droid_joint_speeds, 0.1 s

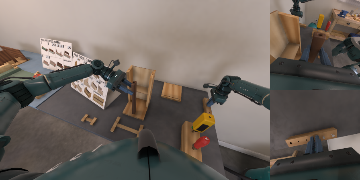R joints 72 45 -96 42 -84 68 -78, 552 -466 46, 0 0 -100, 97 -26 0, 6. L joints 69 43 -79 88 137 -63 99, 455 56 234, -23 -86 -45, -96 26 0, 31. Torso joints 483. Base. Head 6 46. Camera 110 8 592, 69 7 -72, 10 -100 0

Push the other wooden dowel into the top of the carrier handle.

[0.00, -0.01, 0.00, -0.02, 0.00, 0.00, -0.01, 1.00, 0.06, 0.01, -0.06, 0.05, -0.11, 0.03, 0.08, 1.00, 0.001, 0.000, 0.000, 0.00, 0.00, 0.00]
